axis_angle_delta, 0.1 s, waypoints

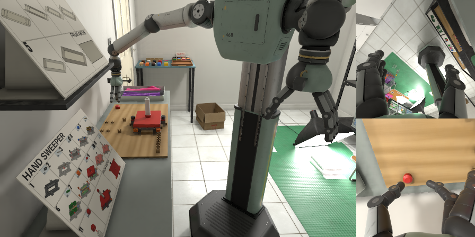R 255 -781 896, 2 3 -100, 69 72 4, 47, tips 0 -33 144, 23 102 129, 0 31 146, -23 101 130. L 455 358 1159, 0 0 -100, 0 -100 0, 126, tips 0 76 145, 23 -74 147, 0 -74 147, -23 -74 147. Base. Camera 1032 502 1400, -66 -63 -41, -69 72 0

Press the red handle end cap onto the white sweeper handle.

right position: -0.8 -2.1 -1.0; rotation: -0.76 0.64 -0.13 1.0; gripper: 4.8; thumb: 0.0 0.0 0.0; index: 0.0 -0.1 0.0; middle: 0.0 0.1 0.0; ring: 0.0 0.1 -0.1
left position: 0.0 0.1 0.0; rotation: -0.81 -0.41 0.41 0.1
base: 0.0 0.0 0.1
